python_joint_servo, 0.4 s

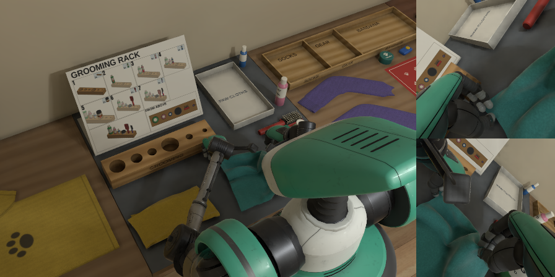R joints 16 64 -36 131 25 -72 59, 408 -229 97, 0 -2 -100, 100 -6 0, 0, tips 15 42 123, 20 55 126, 2 53 125, -13 48 122, -28 49 109. L joints 39 1 -53 73 13 -61 25, 524 -98 16, 1 3 -100, -88 47 0, 7, tips 15 -36 124, 21 -57 124, 4 -59 125, -12 -55 122, -28 -57 110. Torso joints 313. Base. Camera -240 456 1272, 53 -35 -77, -53 -85 3
right.servo_j([0.274, 1.115, -0.623, 2.289, 0.436, -1.259, 1.036])
right.gripper.move(0.000)
right.move_thumb(0.015, 0.042, 0.123)
right.move_index(0.020, 0.055, 0.126)
right.move_middle(0.002, 0.053, 0.125)
right.move_ring(-0.013, 0.048, 0.122)
right.move_little(-0.028, 0.049, 0.109)
left.servo_j([0.689, 0.015, -0.932, 1.269, 0.220, -1.071, 0.429])
left.gripper.move(0.007)
left.move_thumb(0.015, -0.036, 0.124)
left.move_index(0.021, -0.057, 0.124)
left.move_middle(0.004, -0.059, 0.125)
left.move_ring(-0.012, -0.055, 0.122)
left.move_little(-0.028, -0.057, 0.110)
torso.move(0.313)
base.move(0.000, 0.000, 0.000)

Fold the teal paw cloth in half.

right.servo_j([0.270, 1.092, -0.639, 2.247, 0.411, -1.231, 1.026])
right.move_thumb(0.021, 0.081, 0.099)
right.move_index(0.019, 0.030, 0.113)
right.move_middle(0.005, 0.041, 0.118)
right.move_ring(-0.013, 0.049, 0.122)
right.move_little(-0.028, 0.050, 0.109)
left.servo_j([0.682, 0.016, -0.909, 1.262, 0.158, -1.096, 0.511])
left.gripper.move(0.009)
left.move_thumb(0.015, -0.035, 0.124)
left.move_index(0.020, -0.058, 0.125)
left.move_middle(0.004, -0.060, 0.125)
left.move_ring(-0.012, -0.054, 0.122)
left.move_little(-0.028, -0.055, 0.110)
